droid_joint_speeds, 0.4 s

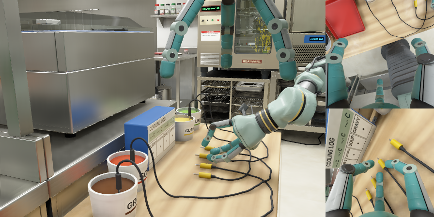R joints 63 59 -86 127 38 -90 -65, 553 -304 28, 81 -13 -57, -56 9 -82, 28, tips 0 -22 147, 19 11 147, -19 11 147. L joints 119 14 -97 75 -104 120 -69, 519 44 288, 0 0 -100, 0 -100 0, 142, tips 0 82 147, 71 -41 147, -71 -41 147. Torso joints 303. Camera 514 453 328, 21 -95 -24, -98 -22 -1

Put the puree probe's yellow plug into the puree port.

[-0.01, -0.04, -0.01, -0.12, -0.05, 0.10, -0.04, 0.80, 0.000, 0.000, 0.000, 0.000, 0.000, 0.000, 0.000, 0.000, 0.000, 0.00, 0.00, 0.00, 0.00, 0.00, 0.00, 0.00, 0.00, 0.000, 0.000, 0.000, 0.000, 0.000, 0.000, 0.000, 0.000, 0.000, 0.000]
